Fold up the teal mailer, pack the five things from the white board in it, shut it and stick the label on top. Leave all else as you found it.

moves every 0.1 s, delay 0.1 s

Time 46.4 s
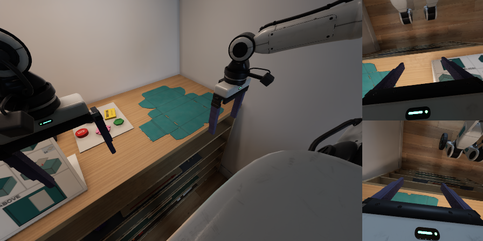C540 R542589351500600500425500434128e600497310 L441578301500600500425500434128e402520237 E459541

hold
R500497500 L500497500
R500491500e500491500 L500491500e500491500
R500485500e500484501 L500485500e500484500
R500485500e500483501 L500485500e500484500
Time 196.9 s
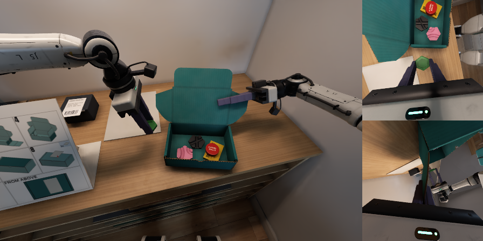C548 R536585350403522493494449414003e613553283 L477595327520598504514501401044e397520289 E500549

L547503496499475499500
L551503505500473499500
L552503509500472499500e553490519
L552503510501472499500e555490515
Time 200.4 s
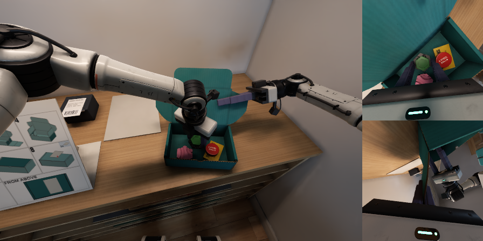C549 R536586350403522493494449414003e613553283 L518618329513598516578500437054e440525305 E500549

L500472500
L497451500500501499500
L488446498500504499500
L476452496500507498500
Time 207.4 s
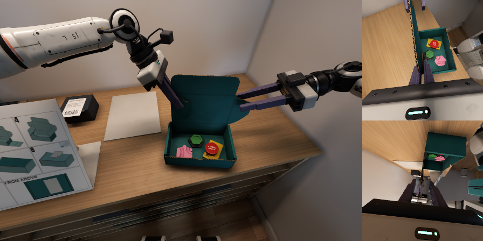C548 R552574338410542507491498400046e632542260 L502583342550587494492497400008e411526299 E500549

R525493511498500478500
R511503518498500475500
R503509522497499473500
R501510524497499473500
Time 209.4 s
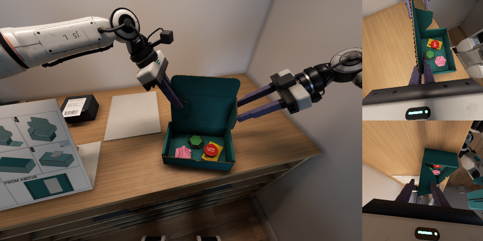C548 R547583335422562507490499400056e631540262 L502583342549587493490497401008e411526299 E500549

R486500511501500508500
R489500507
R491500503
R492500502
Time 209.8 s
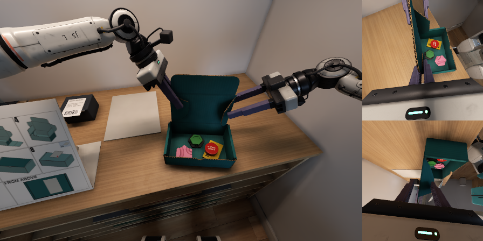C549 R541583339416553507491499400056e629543266 L502583342550587494492497400008e411526298 E500549

R493500501500500500460
R496500501500500501460
R499500501500501500460
R500500500500501500500
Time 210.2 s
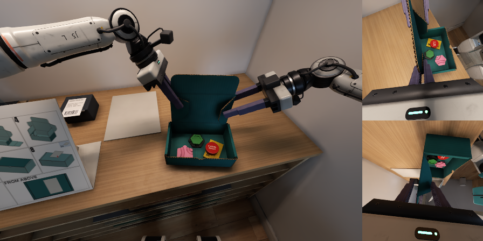C549 R538582339415553507491498400056e628543267 L502583342549587494492497400008e411526298 E500549

R500500500500500500460
R500501500500500500490
R500500501500500500495
hold
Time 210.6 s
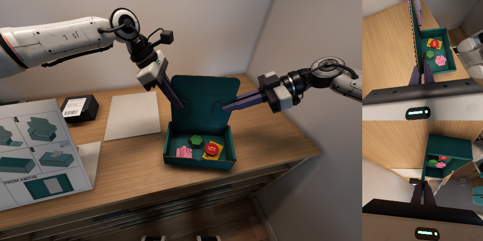C549 R538582339415553507491498400008e628543267 L502583342549587493491497400008e411526299 E500549

hold
hold
R500500501501502500500
hold
hold
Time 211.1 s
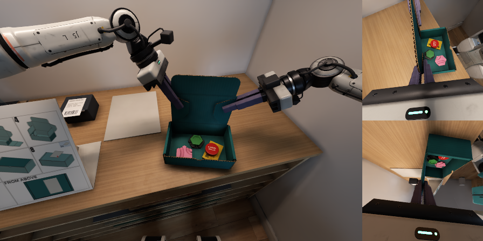C549 R538582339415553506492498400007e628543267 L502583342549587493491497400008e411526299 E500549

L501500500500498499538
hold
hold
hold
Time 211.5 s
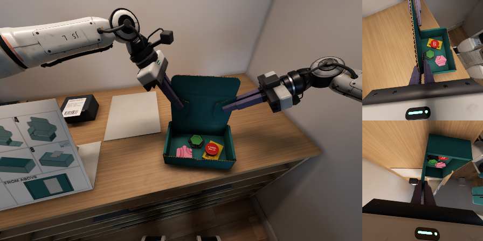C549 R538582339415553506492498400007e628543267 L502583342549587494491498400008e411526298 E500549

hold
L500500501500499500500
hold
hold
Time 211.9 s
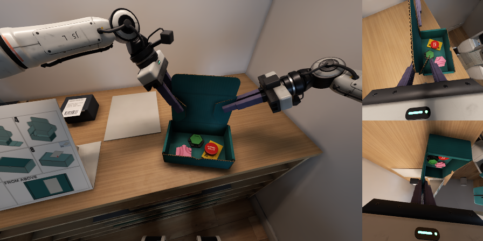C549 R538582339415553508490499400007e628543267 L502583342550587494492498400046e411526298 E500549

L496496500
L489488499501501500500
L482479498502501500500
L479473497502501500500
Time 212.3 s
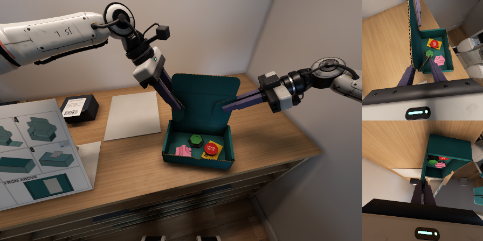C549 R538582339415553508490499400007e628543267 L499579342550587494491499400046e409525298 E500549

R499501497502500500500 L478469495
R499502493509500499500 L478466493e485485488
R500502489514500498500 L480469491500500500460e486485488
R500503488515500498500 L486483489500500502460
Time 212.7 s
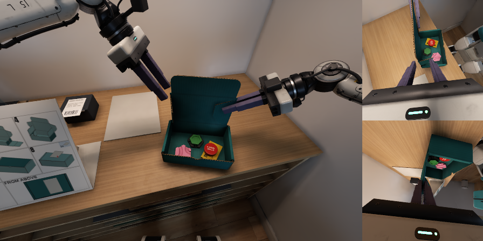C549 R538583337416553513490508401007e630543264 L489565340550587496491501400046e402520293 E500549

R499504488515499498500 L490495488500500504460
R499505488515499499500 L492500488500500505500
R500506488515499499500 L492500488500500504500
R500507489515500498500 L492499487500501504470
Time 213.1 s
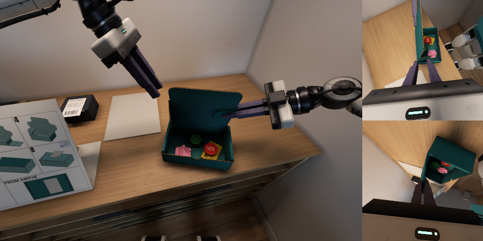C548 R537584332417549525490531406007e634543254 L485562334545589497491501400019e398516290 E500549

R500508490515500497500 L492499486500501504500
R500509490515500497500 L493499487500500504500
R501510490515499498500 L503500488500500504500
R501510490515499498500 L529501488500500503500
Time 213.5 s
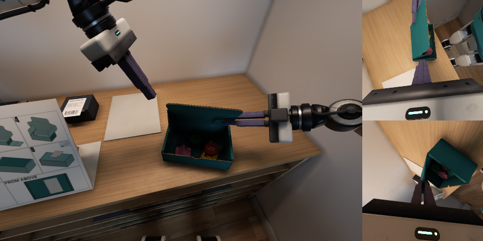C548 R537586328418544537491553416007e637542246 L482562329540592497491501400000e396515287 E500549

R501509492513500498500 L552502488499500502500e534487518
R502507496 L560503488500500502500
R502504499501500499500 L559503488500500502500
L559503488500500501500
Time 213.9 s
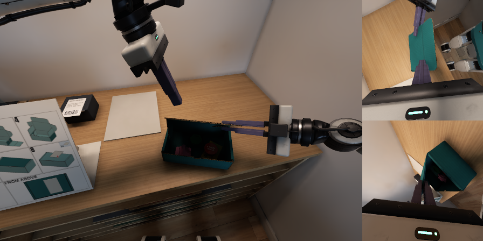C548 R536588325418539543492566425007e638542241 L503563323536593497490500400000e408510293 E500549

L560503488500500501500
L559503488
L550502490501500500500
L527501495e523494500
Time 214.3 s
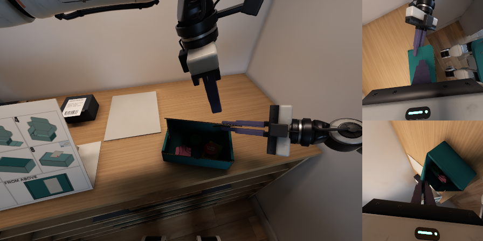C548 R536588325419539543492566425007e638542241 L529564317534594496490499400000e431507299 E500549

Le506496499
hold
L500500501
hold
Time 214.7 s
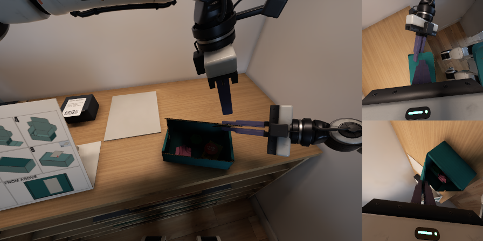C548 R536588325419539543492566425007e638542240 L533564317534594497491500400000e437505299 E500549

hold
L501505495500502500500
L502511487500505500500
L500515483500505500500
L498517482
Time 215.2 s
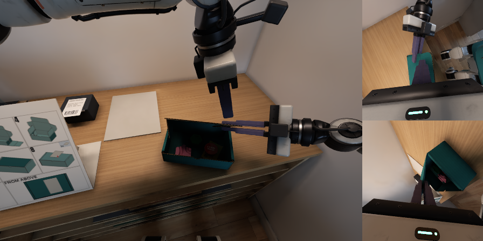C548 R536588325419539543492566425007e638542240 L533566314534594496487500401000e437506300 E500549

R502503501500500500500 L498522484502500501500
R502502502501501500500 L498528486505500502500
R501501501503501500500 L498532490509500503500
R500501499505501501500 L498532494513500503500
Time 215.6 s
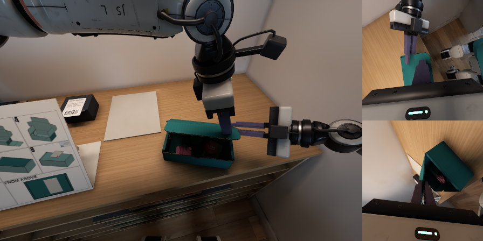C548 R537590324419540543494567426008e638542240 L532575307534594499485505401000e435507300 E500549

R499503496508500501500 L499533498516499504500
R498505494512500500500 L499534500518498505500
R498505494512500500500 L499530503519498504500
R498504494509500500500 L500524506518498504500
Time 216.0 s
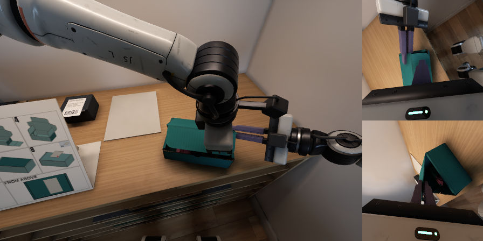C549 R537592323420535549495577437008e638543238 L532588305529593522486527405000e442502298 E500549

R498504494508499500500 L500520505514498503500
R497504494509499500500 L499518503510498502500
R496505494510499500500 L499516501507498502500
R497505494510498501500 L499514500505499502500e517502498
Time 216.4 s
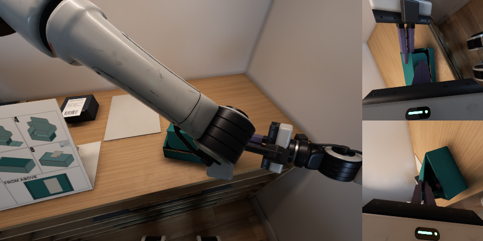C549 R537595321422530554497586449007e638547235 L532596306525587543487547413000e453499296 E500549

R497505494510498501500 L499511499503500500500
R497505494509499500500 L499507497
R498503495505499500500 L499497493498500499500
L500486489494501498500
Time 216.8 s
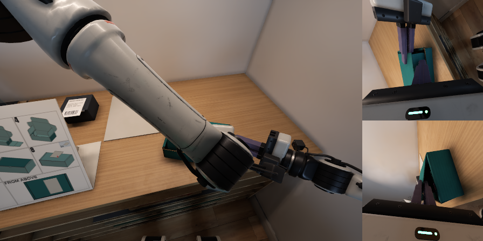C549 R536598320422522558499593464007e636556229 L532601304524585547487551415000e458500295 E500549

L500479489487502496500
L501477492480503494500
L501478498478503493500
L499480504480503494500
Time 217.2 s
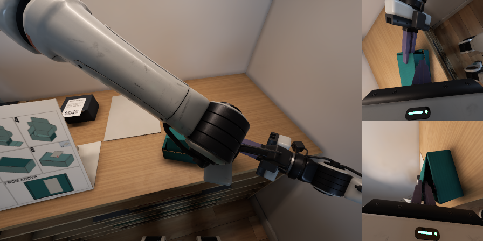C548 R536598319421521558499594465007e636557228 L532593300530591530487535407000e446499297 E500549

L492488515487503496500
L486498527
L482503534
L482504534
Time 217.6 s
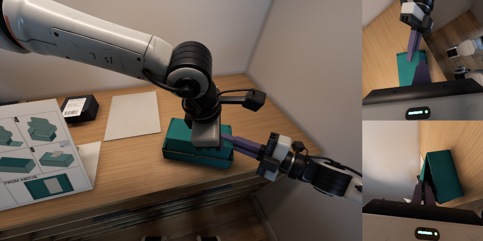C549 R536598319421521558499594465007e636557228 L529587306537592510485517403000e431507299 E500549

L487508524
L494512512
L499510504
L500504501
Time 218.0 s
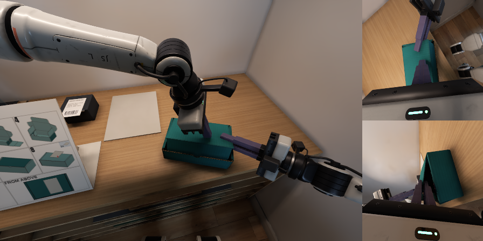C549 R536598319421521558499594465007e636557228 L523591317536593510485517403000e426512300 E500549

hold
hold
R500501500500500500514
R500501500500500500513
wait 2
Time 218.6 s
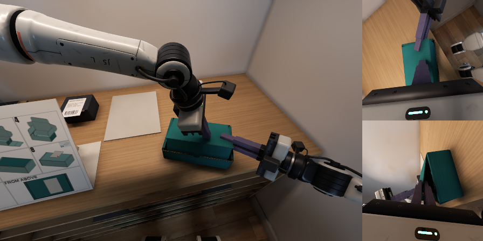C549 R536598319421521558499594465007e636557228 L523592317536593511485517403000e426512300 E500549

hold
hold
R504499498e502493500
R514498493e505482494
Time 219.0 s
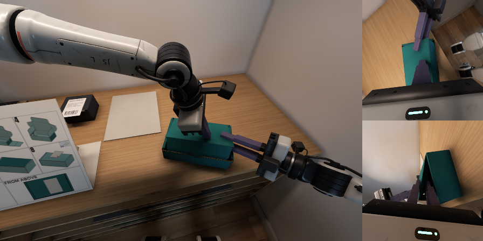C549 R536598319421521558499594465020e636557228 L523592317536593511485517403000e426512300 E500549

R523497488e507468493
R523496487e507456505
R519496488500499501500e504444523
R519497491500500500500
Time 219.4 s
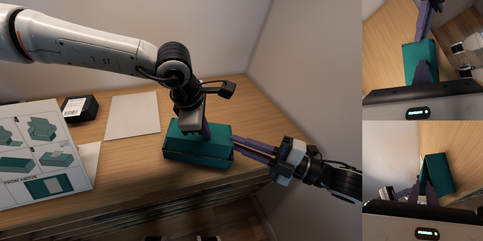C548 R544597315421521558499594465020e639543228 L523592317536593511485517403000e426512300 E500549

R516498496
L500501500
R501500500 L500506500500501500500e501499500
L500512499500503500500
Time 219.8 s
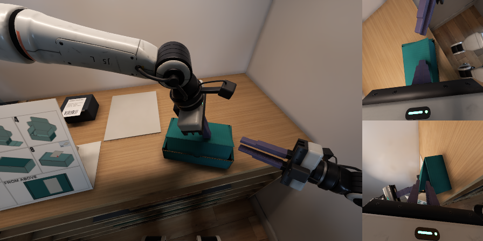C549 R550596312421521558499594465020e639527236 L523592317536593511485517403000e426512300 E500549

L500515499500503500500
L500516499
L500515499
L500515498
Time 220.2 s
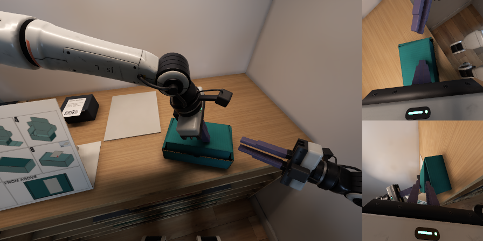C549 R550596312421521558499594465020e639527236 L523597316537592509482517403000e427514301 E500549

L500514499
L500512500
L500510500
L500511500
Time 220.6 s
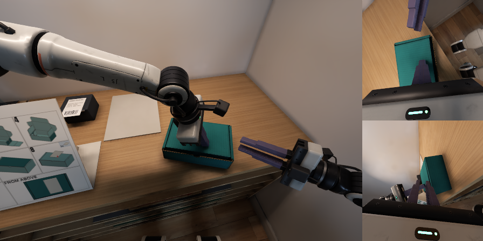C548 R550596312421521558499594465020e639527236 L523602316537592509482517403000e427516302 E500549

L500512500
hold
hold
R500500502500500500508 L500510500
R501496504501501499500 L499495500
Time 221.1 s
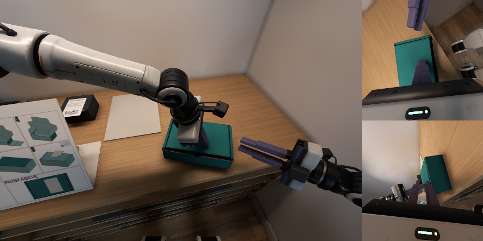C548 R550596313421521558499594465020e639528236 L523603316537592510482518403000e427517302 E500549

R502490508503502498500 L498475500
R501486509504502497500 L495463500497495499500
R501485508504502497500 L488466498492488497500
R500486510504503497500 L483475497488482495500
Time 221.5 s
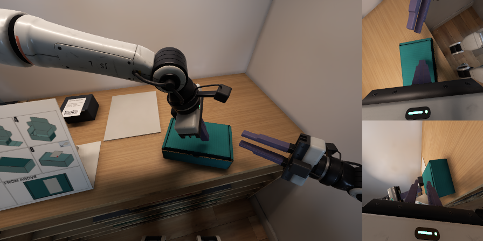C548 R550591315423521561501595469028e638524236 L521592316537592508487514402000e425513300 E500549

R499489512504503497500 L480481497486479495500e473495490
R496491514504502497500 L478484497486478495500e473495488
R493493515503501498500 L478484497485478495500
R491496515502501499500 L478484497485478495500
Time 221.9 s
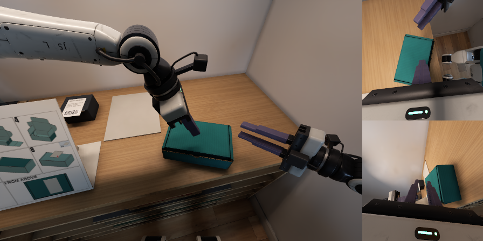C548 R549587321426521564505597474028e638525235 L512584314543590502520493402000e413510296 E500549

R490498514502501499500 L478484497485478495500
R492498514502502498500 L478484497485478495500
R493498516502502498500 L478484498485478495500
R491497517502502499500 L478484498485478495500
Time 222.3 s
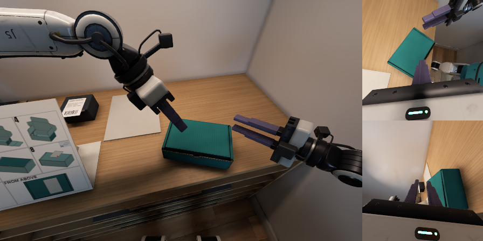C548 R545585327428520566506597477028e639542230 L502576313550587498549469418000e400511289 E500549

R490497516502502499500 L478484498485478495500
R490499515502501498500 L478484498485478495500
R490498515502501498500 L478484498485478495500
R490498515 L478484499485478495500e479499476
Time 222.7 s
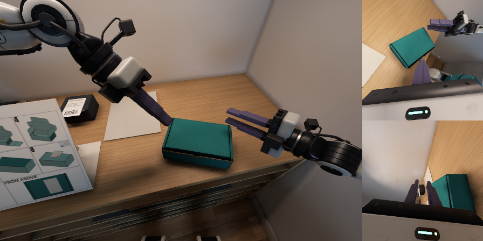C548 R541584334430520568508598480028e637552233 L493569312558581497569449449000e388512280 E500549

R490498514501501499500 L479484499486479496500
R494498510 L486489499491486497500
R498500504501501499500 L495496499496495499500
L499500500499499500500
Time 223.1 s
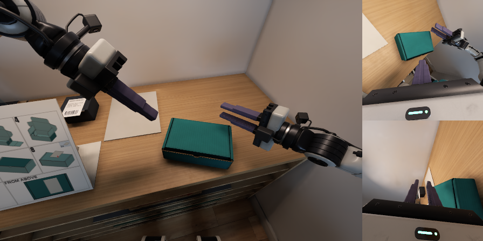C549 R538584339431520569509598481028e635558238 L485563312563578500575438477000e381513271 E500549

R501500500500500500500
hold
hold
hold
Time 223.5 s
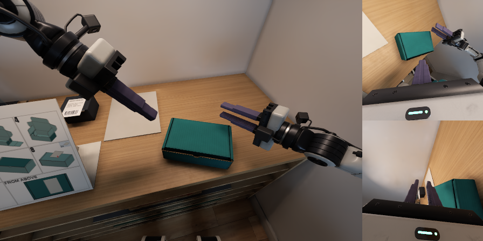C549 R538584339431520570510598482028e635558238 L485564312563578499576439477000e380513270 E500549

hold
B500500502
B500500512
B500500526
R498500500 B500500541
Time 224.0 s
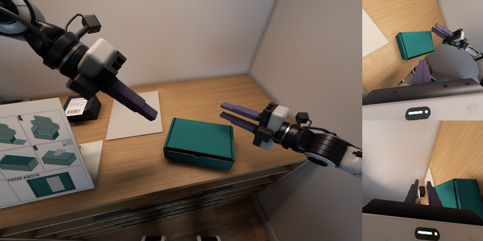C549 R538584339431520570509598482028e635558237 L485564312563578499576439477000e381513272 E500549

B500500553
L499500500 B500500563
B500500568
R499500500 B500500570
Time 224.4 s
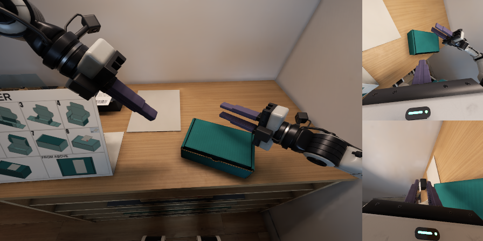C549 R537584339431520570509598482028e635559235 L485564312563578499576439477000e382513273 E500549

B500500569
B500500564
B500500555
R501500500 B500500543
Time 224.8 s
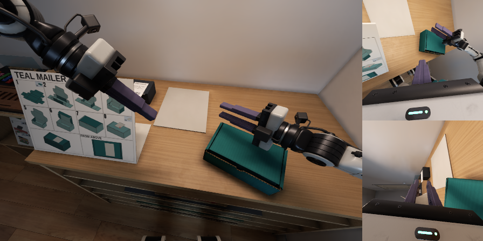C549 R537584339431520570510598482028e635559236 L485564312563578499575439477000e381513273 E500549

B500500529
R502500500 L501500500 B500500514
R502500499 L502500500
hold
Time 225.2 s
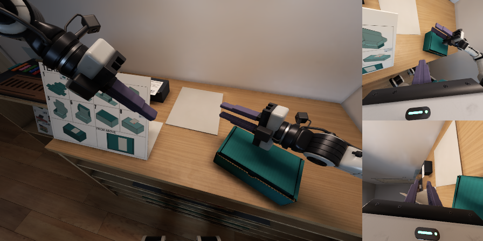C549 R537584339431520570510598482028e635559238 L485564312563578499575439477000e380513270 E500549

L500500500
hold
hold
hold
hold
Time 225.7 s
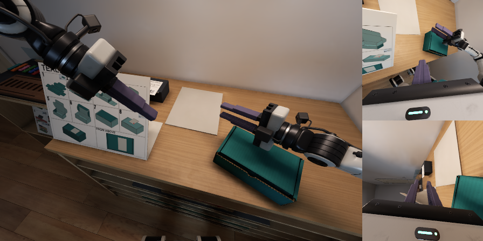C549 R537584339431520570510598482028e635558238 L485564312563578499576439477000e380513270 E500549

hold
Re501496502
hold
Re501494503
hold
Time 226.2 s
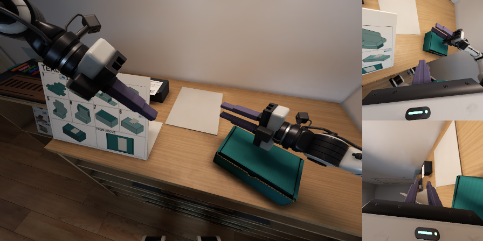C549 R538584339431520570510598482028e635557239 L485564312563578499576439477000e380513270 E500549

hold
Re502494502
hold
hold
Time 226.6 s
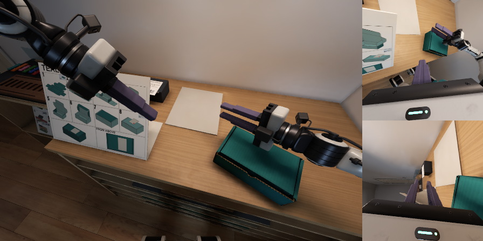C549 R537584339431520570510598482028e636555240 L485564312563578499576439477000e380513270 E500549

Re501495502
hold
Re501494503
hold
